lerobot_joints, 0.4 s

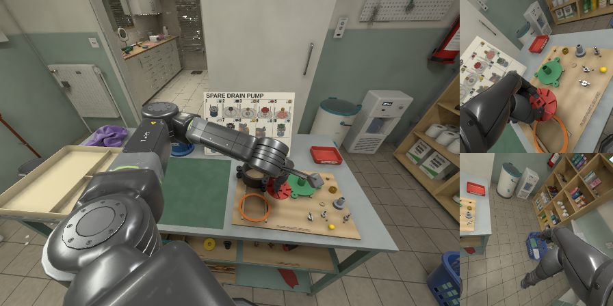R joints 6 125 29 106 116 -75 31, 377 -334 448, 0 0 -100, 100 0 0, 96, tips 15 -12 123, 21 106 124, 4 106 125, -13 107 122, -28 104 102. L joints 86 56 -89 132 47 -86 86, 415 195 124, 1 0 -100, -99 -15 -1, 10, tips 15 -28 124, 16 -62 125, 7 -44 66, -10 -41 58, -22 -40 53. Torso joints 315. Base. Head 45 40. Camera 63 59 565, 52 54 -66, 71 -71 -2
{"right_j1.pos": 5.6, "right_j2.pos": 125.1, "right_j3.pos": 29.5, "right_j4.pos": 106.0, "right_j5.pos": 116.4, "right_j6.pos": -74.6, "right_j7.pos": 31.1, "right_grip.pos": 100, "right_thumb_x.pos": 14.9, "right_thumb_y.pos": -11.9, "right_thumb_z.pos": 123.1, "right_index_x.pos": 21.1, "right_index_y.pos": 105.6, "right_index_z.pos": 124.2, "right_middle_x.pos": 3.9, "right_middle_y.pos": 106.3, "right_middle_z.pos": 125.3, "right_ring_x.pos": -12.5, "right_ring_y.pos": 106.7, "right_ring_z.pos": 121.6, "right_little_x.pos": -28.2, "right_little_y.pos": 104.4, "right_little_z.pos": 102.2, "left_j1.pos": 85.6, "left_j2.pos": 55.9, "left_j3.pos": -89.4, "left_j4.pos": 132.0, "left_j5.pos": 47.5, "left_j6.pos": -86.0, "left_j7.pos": 86.4, "left_grip.pos": 10, "left_thumb_x.pos": 14.8, "left_thumb_y.pos": -28.3, "left_thumb_z.pos": 124.1, "left_index_x.pos": 15.6, "left_index_y.pos": -62.5, "left_index_z.pos": 125.2, "left_middle_x.pos": 6.6, "left_middle_y.pos": -43.8, "left_middle_z.pos": 65.8, "left_ring_x.pos": -9.9, "left_ring_y.pos": -40.9, "left_ring_z.pos": 58.3, "left_little_x.pos": -21.5, "left_little_y.pos": -40.3, "left_little_z.pos": 52.8, "t1.pos": 315.3, "forward.pos": 0.0, "left.pos": 0.0, "turn_left.pos": 0.0, "pan.pos": 45.1, "tilt.pos": 40.0}

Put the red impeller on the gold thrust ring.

{"right_j1.pos": 5.6, "right_j2.pos": 125.2, "right_j3.pos": 29.5, "right_j4.pos": 106.0, "right_j5.pos": 116.4, "right_j6.pos": -74.6, "right_j7.pos": 31.0, "right_grip.pos": 100, "right_thumb_x.pos": 14.9, "right_thumb_y.pos": -11.9, "right_thumb_z.pos": 123.1, "right_index_x.pos": 21.1, "right_index_y.pos": 105.6, "right_index_z.pos": 124.3, "right_middle_x.pos": 3.9, "right_middle_y.pos": 106.2, "right_middle_z.pos": 125.3, "right_ring_x.pos": -12.6, "right_ring_y.pos": 106.7, "right_ring_z.pos": 121.6, "right_little_x.pos": -28.2, "right_little_y.pos": 104.3, "right_little_z.pos": 102.2, "left_j1.pos": 89.0, "left_j2.pos": 74.8, "left_j3.pos": -87.3, "left_j4.pos": 133.0, "left_j5.pos": 54.5, "left_j6.pos": -78.3, "left_j7.pos": 72.4, "left_grip.pos": 0, "left_thumb_x.pos": 15.7, "left_thumb_y.pos": -36.1, "left_thumb_z.pos": 121.7, "left_index_x.pos": 16.6, "left_index_y.pos": -54.6, "left_index_z.pos": 123.0, "left_middle_x.pos": 6.6, "left_middle_y.pos": -44.8, "left_middle_z.pos": 62.3, "left_ring_x.pos": -9.9, "left_ring_y.pos": -42.2, "left_ring_z.pos": 56.4, "left_little_x.pos": -21.7, "left_little_y.pos": -41.8, "left_little_z.pos": 50.8, "t1.pos": 314.9, "forward.pos": -0.1, "left.pos": 0.1, "turn_left.pos": 0.0, "pan.pos": 45.1, "tilt.pos": 40.0}
